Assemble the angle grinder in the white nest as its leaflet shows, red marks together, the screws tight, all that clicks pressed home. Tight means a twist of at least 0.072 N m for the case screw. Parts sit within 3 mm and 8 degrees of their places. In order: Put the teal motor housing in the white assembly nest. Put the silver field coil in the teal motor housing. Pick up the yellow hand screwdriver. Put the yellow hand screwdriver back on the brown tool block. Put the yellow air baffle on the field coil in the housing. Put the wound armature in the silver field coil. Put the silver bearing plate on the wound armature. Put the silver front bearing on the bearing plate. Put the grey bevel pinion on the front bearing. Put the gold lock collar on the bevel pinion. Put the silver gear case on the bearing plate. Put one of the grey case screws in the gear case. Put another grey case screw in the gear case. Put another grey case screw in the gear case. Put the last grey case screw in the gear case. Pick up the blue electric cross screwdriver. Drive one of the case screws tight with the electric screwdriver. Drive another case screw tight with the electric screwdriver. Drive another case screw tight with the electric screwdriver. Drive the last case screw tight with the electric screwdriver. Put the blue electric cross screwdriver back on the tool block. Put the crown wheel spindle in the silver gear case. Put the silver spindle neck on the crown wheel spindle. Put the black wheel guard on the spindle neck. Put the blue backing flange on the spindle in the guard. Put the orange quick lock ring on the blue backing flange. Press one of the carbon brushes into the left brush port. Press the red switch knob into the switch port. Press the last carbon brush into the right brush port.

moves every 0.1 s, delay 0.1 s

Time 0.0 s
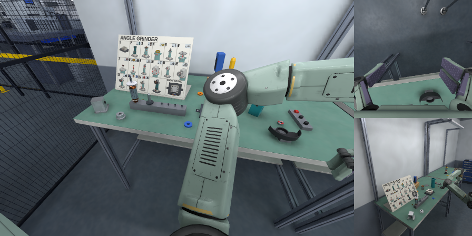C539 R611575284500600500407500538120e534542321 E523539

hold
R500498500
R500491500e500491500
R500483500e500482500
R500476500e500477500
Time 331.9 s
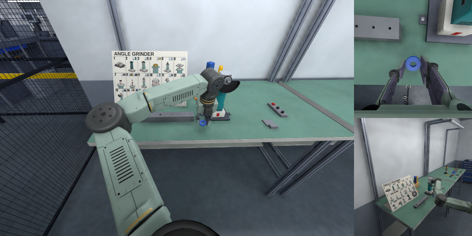C539 R536608376503596528600494508036e455562316 E509539

R513477498529503499500
R515474498529502500500
R516472499529501501500
R517471500529500502500
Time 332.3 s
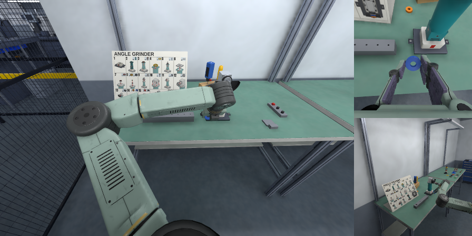C539 R542597375506575566600492500036e451558311 E509539

R520468501529499502500
R522464503529498503500e527495517
R525460505529497503500e534497521
R526459507528496502500
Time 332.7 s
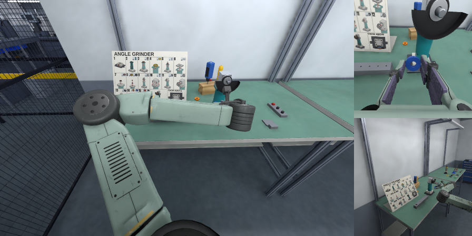C539 R550583375503540592600497498036e458552315 E509539

R525459508525495502500
R521466510520496502500
R512479514512498501500
R504491514505499500500
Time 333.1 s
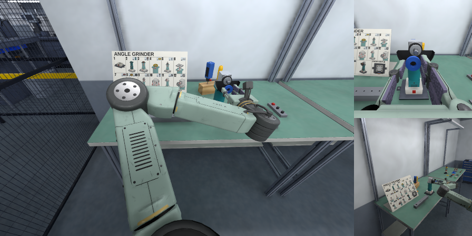C539 R560566379496504600600500504036e474547321 E509539

hold
hold
R500500500
hold
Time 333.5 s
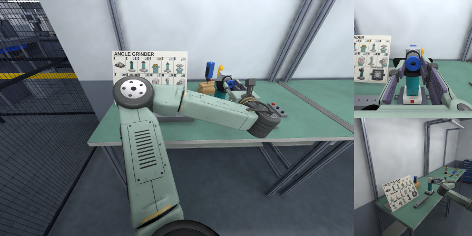C539 R562564383495500600600500505036e476546321 E509539

hold
R500499501
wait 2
R500500501
R499500504
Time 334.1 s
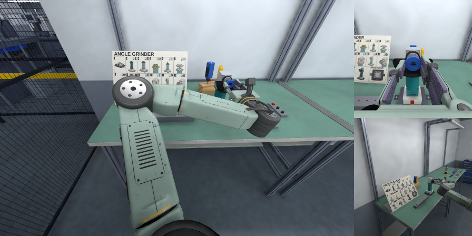C539 R562564383495500600600500505036e476546321 E509539

R499500506
R499500506
R500500505
R500500505
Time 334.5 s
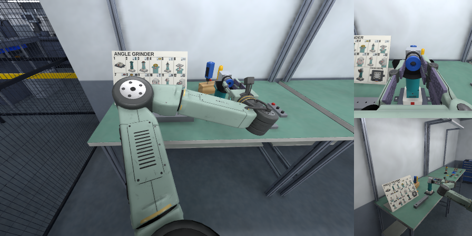C539 R561564385495500600600500505036e475547321 E509539

R500500506
R500500506
R500500506
R500500505
